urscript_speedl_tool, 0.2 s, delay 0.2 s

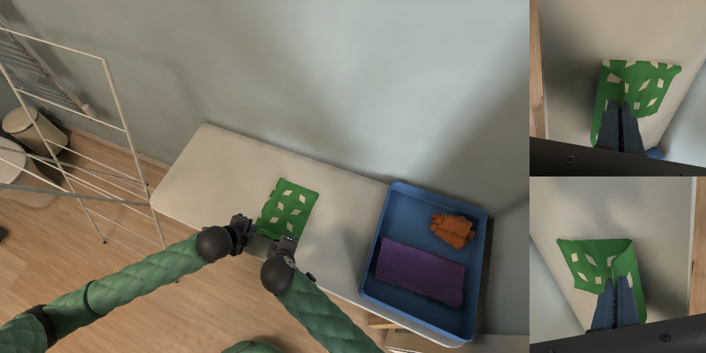R -1 854 232, 11 82 56, -36 56 -75, 2. L -109 856 285, 36 82 44, 36 -56 75, 2. Base. Camera 953, -7 87 49, 100 8 0

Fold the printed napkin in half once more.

speedl(in_tool([0.001, -0.101, -0.011, -0.37, 0.01, 0.05]), a=5) # right
rq_move(255) # right
speedl(in_tool([-0.003, 0.103, -0.018, 0.33, -0.01, -0.05]), a=5) # left
rq_move(255) # left
set_base([0.000, 0.000, 0.00])
